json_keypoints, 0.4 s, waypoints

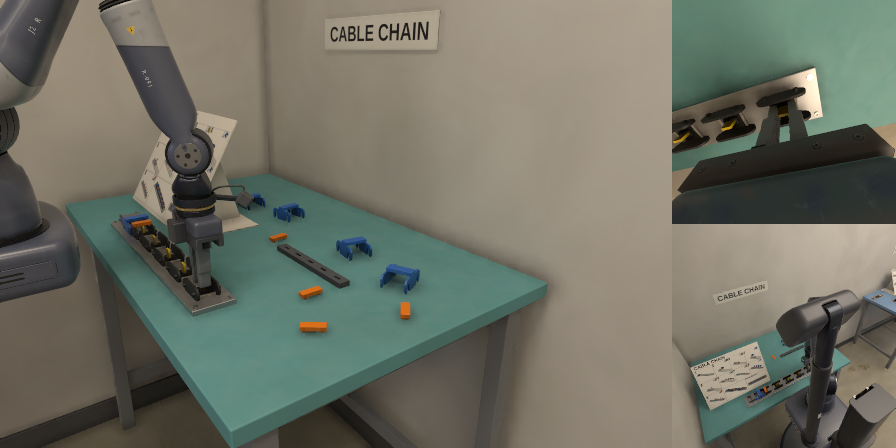R 342 -141 40, 0 0 -100, -1 -100 0, 15. Base. Camera 64 -901 414, 57 75 -33, 80 -60 1
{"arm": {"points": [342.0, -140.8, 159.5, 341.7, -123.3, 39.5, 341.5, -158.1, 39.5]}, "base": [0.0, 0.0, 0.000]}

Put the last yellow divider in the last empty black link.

{"arm": {"points": [340.5, -140.9, 154.3, 340.3, -130.9, 34.3, 340.2, -150.9, 34.3]}, "base": [0.2, -0.1, 0.000]}
